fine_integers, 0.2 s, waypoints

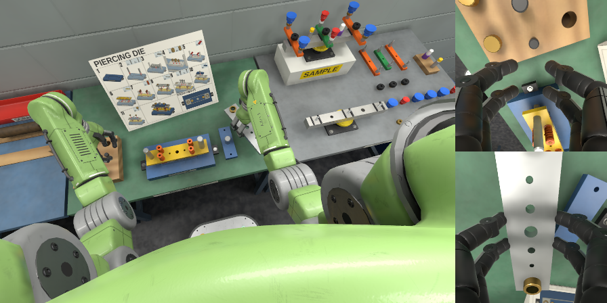R 482 -186 85, 0 -1 -100, -37 93 -1, 52, tips 19 -34 146, 18 34 146, -18 34 146, -18 -34 146. L 482 337 127, -1 -1 -100, 93 -36 0, 31, tips 18 24 147, 18 -24 147, -18 -24 147, -18 24 146. Base. Head -13 67. Camera 92 -14 833, 38 -9 -92, -23 -97 0
48202,-18619,8492,-5940,30836,-87,5172,1854,-3404,14622,1842,3369,14623,-1842,3360,14611,-1842,-3413,14627,48213,33711,12745,25907,17727,-176,3108,1837,2350,14655,1842,-2358,14677,-1843,-2351,14655,-1842,2368,14648,0,0,0,-2342,11711

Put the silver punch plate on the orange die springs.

47872,-14677,11309,-8500,30243,-82,3691,1851,-1080,13957,1842,56,13564,-1842,64,13526,-1842,-92,13559,49135,37663,11467,23893,20371,-33,3127,1837,2282,14686,1842,-2348,14704,-1842,-2297,14650,-1842,2377,14629,47,10,0,-2339,11696
